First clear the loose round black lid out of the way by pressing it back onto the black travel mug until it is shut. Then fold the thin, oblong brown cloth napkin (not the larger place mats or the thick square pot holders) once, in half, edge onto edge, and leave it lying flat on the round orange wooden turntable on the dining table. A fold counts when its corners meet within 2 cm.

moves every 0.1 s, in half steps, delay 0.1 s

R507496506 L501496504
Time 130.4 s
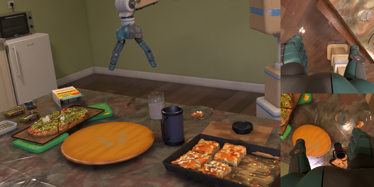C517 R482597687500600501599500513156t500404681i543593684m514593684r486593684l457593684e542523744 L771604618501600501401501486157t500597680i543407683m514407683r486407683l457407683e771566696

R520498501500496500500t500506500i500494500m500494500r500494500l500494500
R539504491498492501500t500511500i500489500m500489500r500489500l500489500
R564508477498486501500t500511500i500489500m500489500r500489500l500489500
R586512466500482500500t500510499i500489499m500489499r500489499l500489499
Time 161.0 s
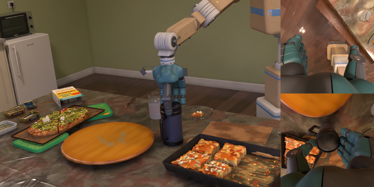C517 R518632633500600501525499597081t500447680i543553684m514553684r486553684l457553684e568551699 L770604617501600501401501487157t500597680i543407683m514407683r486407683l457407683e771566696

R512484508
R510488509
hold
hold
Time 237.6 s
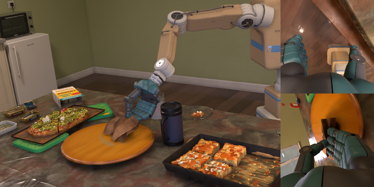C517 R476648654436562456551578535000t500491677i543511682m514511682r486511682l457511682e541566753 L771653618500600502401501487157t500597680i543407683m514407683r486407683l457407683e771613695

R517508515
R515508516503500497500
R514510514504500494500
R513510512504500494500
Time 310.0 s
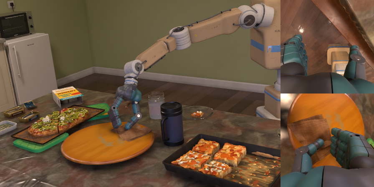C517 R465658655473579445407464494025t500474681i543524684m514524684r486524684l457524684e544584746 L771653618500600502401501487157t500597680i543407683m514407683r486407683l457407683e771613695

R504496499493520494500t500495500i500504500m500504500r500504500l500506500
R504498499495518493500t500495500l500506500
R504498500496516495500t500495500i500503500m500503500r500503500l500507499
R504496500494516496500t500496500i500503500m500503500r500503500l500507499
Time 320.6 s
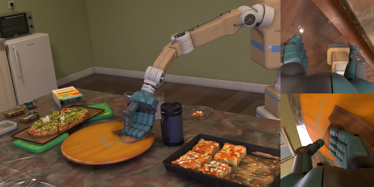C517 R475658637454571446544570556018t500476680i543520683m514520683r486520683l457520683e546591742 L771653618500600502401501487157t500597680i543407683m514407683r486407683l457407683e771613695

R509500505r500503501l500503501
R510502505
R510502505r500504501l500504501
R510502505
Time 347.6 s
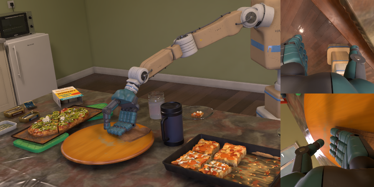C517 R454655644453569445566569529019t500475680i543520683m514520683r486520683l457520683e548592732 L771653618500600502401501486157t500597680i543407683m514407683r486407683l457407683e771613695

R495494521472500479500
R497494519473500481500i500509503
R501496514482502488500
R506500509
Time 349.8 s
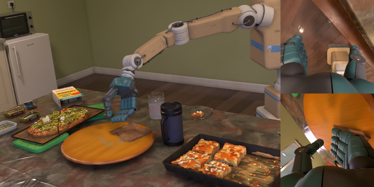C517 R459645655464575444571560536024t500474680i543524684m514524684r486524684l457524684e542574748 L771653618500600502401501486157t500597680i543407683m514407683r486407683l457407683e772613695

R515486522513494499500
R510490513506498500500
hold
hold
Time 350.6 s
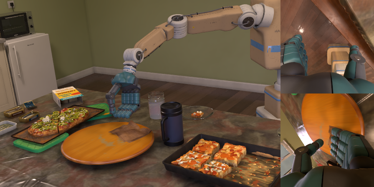C517 R462643658468581450565557551031t500471680i543527684m514527684r486527684l457527684e542569748 L771653618500600502401501487157t500597680i543407683m514407683r486407683l457407683e771613695

R512474497513468512500t500480500i500519500m500519500r500519500l500519500
R512474497513468512500t500479500i500519500m500519500r500519500l500519500
R512474497513468512500t500478500i500519500m500519500r500519500l500519500
R513474495513468512500t500478500i500519500m500519500r500519500l500519500
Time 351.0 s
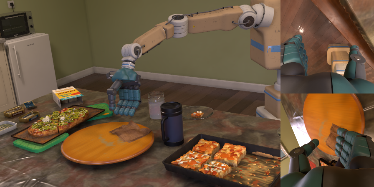C517 R464638656472583452545556570071t500452681i543548684m514548684r486548684l457548684e542569745 L771653618501600502401501487157t500597680i543407683m514407683r486407683l457407683e771613695

R512474497513470512500t500478500i500519500m500519500r500519500l500519500
R512474497513470512500t500478500i500519500m500519500r500519500l500519500
R514474497514468514500t500480500i500516500m500516500r500516500l500516500
R516474496513468512500t500484499i500514499m500514499r500514499l500514499
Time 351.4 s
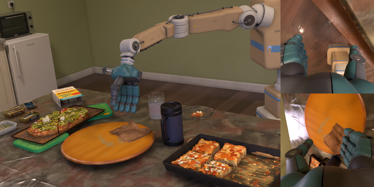C517 R465633654476586455522550584116t500429681i543570684m514570684r486570684l457570684e543569740 L771653618501600502401501487157t500597680i543407683m514407683r486407683l457407683e771613695

R519474493513468512500
R522474491513470512500
R527476492513470512500
R529474491513468512500
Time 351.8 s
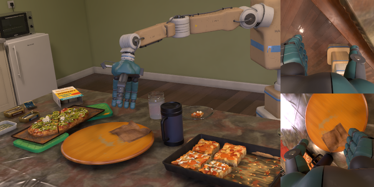C517 R468629652478588459496542591138t500417680i543581683m514581683r486581683l457581683e544568737 L771653618501600502401501487157t500597680i543407683m514407683r486407683l457407683e771613695

R530474490513468512500
R530476490513470512500
R530476490513470512500
R530474490513468512500
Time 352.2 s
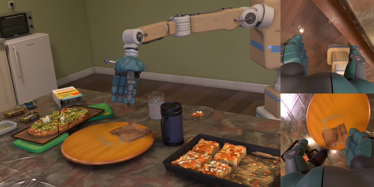C517 R474625648480591463471530591139t500416680i543581683m514581683r486581683l457581683e544567734 L771653618501600502401501487157t500597680i543407683m514407683r486407683l457407683e771613695

R532474489513468512500
R531476492513468512500
R530476490513468512500
R532476489513470512500
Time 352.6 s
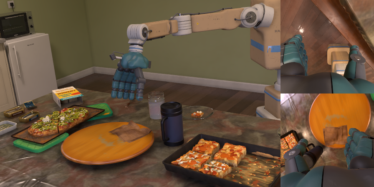C517 R480620645479593468447517583139t500416680i543581683m514581683r486581683l457581683e545566731 L771653618501600502401501487157t500597680i543407683m514407683r486407683l457407683e771613695

R539476489514470514500
R549476487514474514500
R570480485508496510500
R591490486503518507500
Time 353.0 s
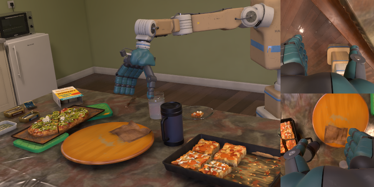C517 R488616641476593474431502572139t500416680i543581683m514581683r486581683l457581683e545565731 L771653618501600502401501487157t500597680i543407683m514407683r486407683l457407683e771613695

R600496491500530504500
R596498492497534503500
R590498493496536501500
R584500490496534501500
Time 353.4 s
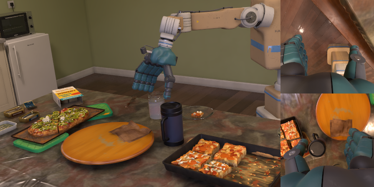C517 R509616637466592481448499586139t500416680i543581683m514581683r486581683l457581683e545566732 L771653618501600502401501487157t500597680i543407683m514407683r486407683l457407683e771613695

R568498492496528501500
R548498496497520499500
R526498500499510498500
R510498505
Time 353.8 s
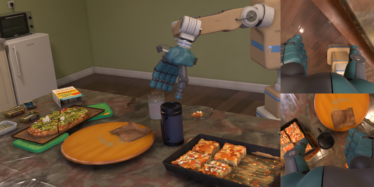C517 R521616635462591485465501594139t500416680i543581683m514581683r486581683l457581683e546573727 L771653618501600502401501487157t500597680i543407683m514407683r486407683l457407683e771614695

hold
hold
hold
hold
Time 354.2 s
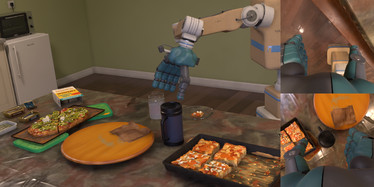C517 R522617635462591486465500594139t500416680i543581683m514581683r486581683l457581683e546573727 L771653618500600502401501486157t500597680i543407683m514407683r486407683l457407683e771614695

R500498504
hold
hold
hold
R501510504499500503500t500501500i500499500m500499500r500499500l500499500
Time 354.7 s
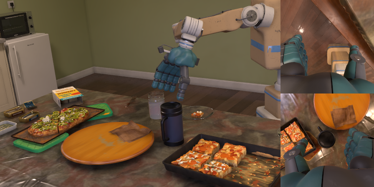C517 R521617635462591486465500594139t500416680i543581683m514581683r486581683l457581683e547574726 L771653618500600502401501487157t500597680i543407683m514407683r486407683l457407683e771613695

R499526503498500505500
R499538503497500508500
R499542503495500510500t500502500i500497500m500497500r500497500l500497500
R501548502495500510500t500503501i500498501m500498501r500498501l500498501
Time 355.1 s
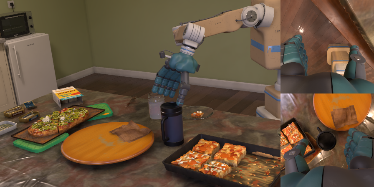C517 R521624635458589484465500594138t500417680i543580683m514580683r486580683l457580683e547577727 L771653618500600502401501487157t500597680i543407683m514407683r486407683l457407683e771613695

R498554501496500512500t500502500i500497500m500497500r500497500l500497500
R498558501495500510500t500503500
R499556503497500510500t500509502i500496501m500496501r500496501l500496501
R501548502497500508500t500504500i500496500m500496500r500496500l500496500
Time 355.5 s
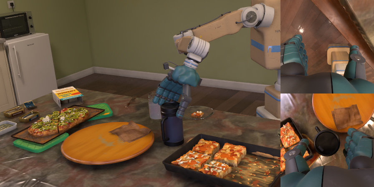C517 R520638634450585482465500594131t500421681i543577684m514577684r486577684l457577684e548590729 L771653618500600502401501487157t500597680i543407683m514407683r486407683l457407683e771613695

R501542502496500506500t500504500i500498500m500498500r500498500l500498500
R501532504496502506500t500510501i500496500m500496500r500496500l500496500
R501522504498500505500t500502500
R501510504t500505500
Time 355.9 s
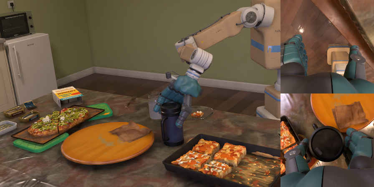C517 R520646634447582480466500594120t500428681i543573684m514573684r486573684l457573684e550597730 L771653618500600502401501487157t500597680i543407683m514407683r486407683l457407683e771613695

Rt500512501i500494501m500494501r500494501l500494501
R501496504t500499500i500501500m500501500r500501500l500501500
Rt500505500i500497500m500497500r500497500l500497500
Rt500493498i500501499m500501499r500501499l500501499
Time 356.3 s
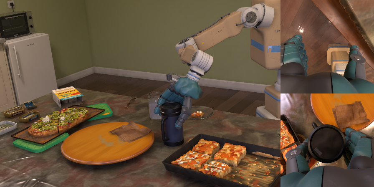C517 R520647634447582480465500594114t500431682i543571684m514571684r486571684l457571684e550597730 L771653618500600502401501486157t500597680i543407683m514407683r486407683l457407683e771613695

hold
hold
R501494502
Rt500498500
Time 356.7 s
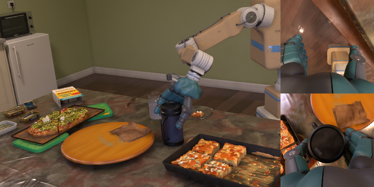C517 R520647633447582480465500594118t500427680i543571684m514571684r486571684l457571684e551597730 L771653618500600502401501487157t500597680i543407683m514407683r486407683l457407683e771613695

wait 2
Rt500502500
R500494506t500506501i500498500m500498500r500498500l500498500
Rt500502500
Rt500505500i500495500m500495500r500495500l500495500
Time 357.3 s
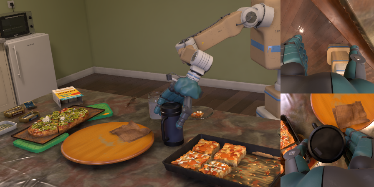C517 R520647634447582480465500594116t500428681i543570683m514570683r486570683l457570683e550597730 L771653618500600502401501487157t500597680i543407683m514407683r486407683l457407683e771613695

Rt500504500i500495500m500495500r500495500l500495500
Rt500504500i500498500m500498500r500498500l500498500
Rt500514501i500494501m500494501r500494501l500494501
Rt500502500i500499500m500499500r500499500l500499500
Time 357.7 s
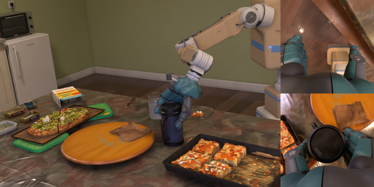C517 R520647634447582480465500594107t500433681i543566684m514566684r486566684l457566684e550597730 L771653618500600502401501487157t500597680i543407683m514407683r486407683l457407683e771613695

Rt500509500i500495500m500495500r500495500l500495500
Rt500499500i500499500m500499500r500499500l500499500
Rt500501500i500500499m500500499r500500499l500500499
Rt500505500i500498500m500498500r500498500l500498500
Rt500501500i500496500m500496500r500496500l500496500
Rt500506499i500497500m500497500r500497500l500497500
Rt500500499
Rt500503500i500499500m500499500r500499500l500499500
Rt500510500i500495500m500495500r500495500l500495500
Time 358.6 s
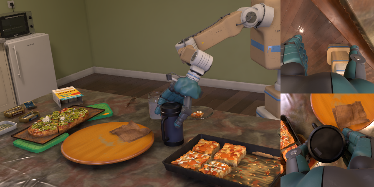C517 R520647634447582480465500594093t500441680i543560683m514560683r486560683l457560683e550597730 L771653618500600502401501487157t500597680i543407683m514407683r486407683l457407683e771613695

Rt500501500
Rt500506500i500498500m500498500r500498500l500498500
Rt500507499i500498500m500498500r500498500l500498500
Rt500513499i500495500m500495500r500495500l500495500
Rt500513499i500494500m500494500r500494500l500494500
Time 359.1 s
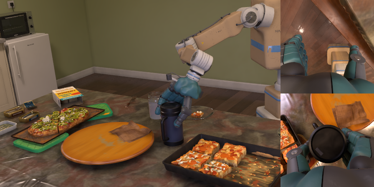C517 R520647634447582480465500594084t500446680i543556683m514556683r486556683l457556683e550597730 L771653618500600502401501487157t500597680i543407683m514407683r486407683l457407683e771613695

Rt500519498i500491500m500491500r500491500l500491500
Rt500517498
Rt500518497i500490499m500490499r500490499l500490499
Rt500515498i500492499m500492499r500491499l500492499
Rt500514499r500492500
Rt500512499i500494500m500494500r500493500l500494500
Rt500514499i500493500m500493500l500493500
Rt500523496i500490499m500490499r500490499l500490499
Rt500525495i500489499m500489499r500489499l500489499
Ri500488499r500488499l500488499
R501492504m500489499
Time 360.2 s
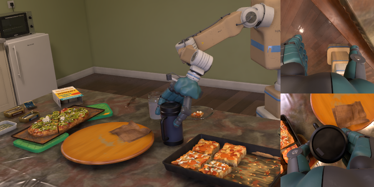C517 R520647634447582481465500594079t500449680i543553683m514553683r486553683l457553683e550597730 L771653618500600502401501487157t500597680i543407683m514407683r486407683l457407683e771613695

R501478504t500524496
R500460504
R495444504498502501500
R488436509
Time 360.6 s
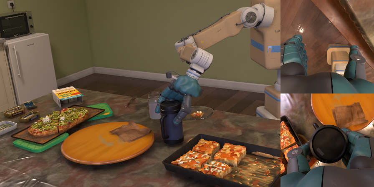C517 R520644634447582480465500594079t500449680i543553683m514553683r486553683l457553683e549594730 L771653618500600502401501487157t500597680i543407683m514407683r486407683l457407683e771613695

R477436513500504500500
R466442518500504500500
R451454524500506500500
R439468531500508500500
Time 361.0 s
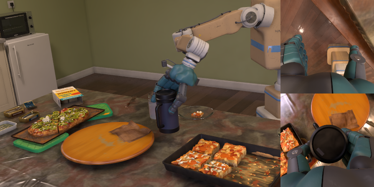C517 R513631636446582482468500595079t500449680i543553683m514553683r486553683l457553683e546580732 L771653618500600502401501487157t500597680i543407683m514407683r486407683l457407683e771613695

R433480533500510500500
R432486534500510500500
R432490534499508503500
R430490534499508503500
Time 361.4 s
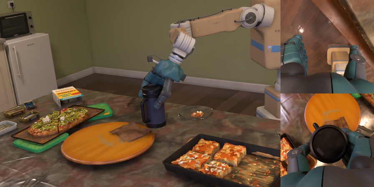C517 R498628642446583486475500597079t500449680i543553683m514553683r486553683l457553683e544573735 L771653618500600502401501487157t500597680i543407683m514407683r486407683l457407683e771613695

R432492535
R432494535500504500500
R432498535501504502500
R432498535
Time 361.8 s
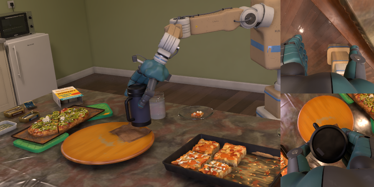C517 R483628648445583488479500598079t500449680i543553683m514553683r486553683l457553683e544570737 L771653618500600502401501487157t500597680i543407683m514407683r486407683l457407683e771613695

R434502535
R434502535
R436502534
R438502533
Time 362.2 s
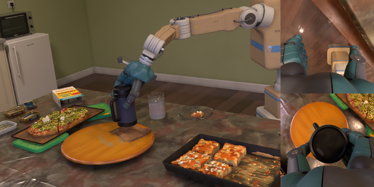C517 R467629655445583488479500598079t500449680i543553683m514553683r486553683l457553683e544572736 L771653618500600502401501487157t500597680i543407683m514407683r486407683l457407683e771613695

R443504531499498503500
R453502527
R462500524
R472498517
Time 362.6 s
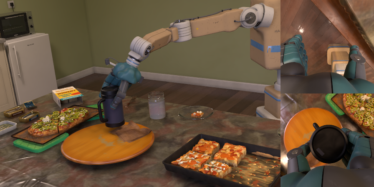C517 R454631660445583488478500598079t500449680i543553683m514553683r486553683l457553683e545575732 L771653618500600502401501487157t500597680i543407683m514407683r486407683l457407683e772613695

R489496511
hold
hold
hold
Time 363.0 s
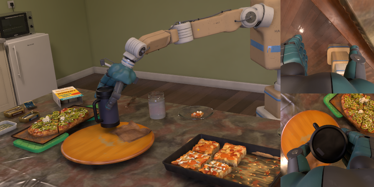C517 R451632661445582488478500598079t500449680i543553683m514553683r486553683l457553683e545576731 L771653618500600502401501487157t500597680i543407683m514407683r486407683l457407683e772613695

R506500509
R509506512
R510510513
R510508513
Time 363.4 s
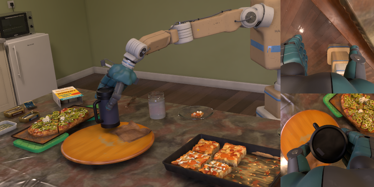C517 R452634662444582488478500598079t500449680i543553683m514553683r486553683l457553683e545576733 L771653618500600502401501487157t500597680i543407683m514407683r486407683l457407683e772613695

R508506510
R505502507
R505500507
R505496507
